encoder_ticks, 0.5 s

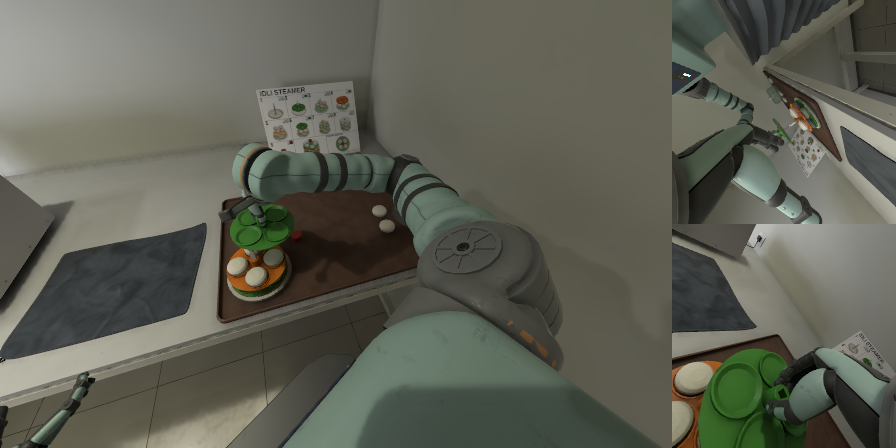R joints 53 55 -43 126 88 -123 117, 442 -182 1172, 0 0 -100, 99 -15 0, 16, tips 13 25 104, 18 53 105, 4 54 105. L joints -8 74 -16 127 -37 26 0, 369 224 1140, 90 -38 -21, 39 92 0, 81, tips 13 10 103, 18 -89 104, 3 -90 105. Torso joints 418. Base. Head -44 47. Camera 53 -55 1550, 49 -47 -73, -69 -72 1
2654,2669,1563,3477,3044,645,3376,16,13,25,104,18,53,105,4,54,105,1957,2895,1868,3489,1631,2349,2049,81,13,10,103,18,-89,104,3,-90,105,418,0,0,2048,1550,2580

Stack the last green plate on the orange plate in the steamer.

2735,2590,1475,3475,3087,570,3517,1,12,37,100,17,45,102,4,49,103,1956,2897,1870,3492,1632,2347,2050,81,13,10,103,18,-89,104,3,-89,105,417,0,0,2048,1551,2580
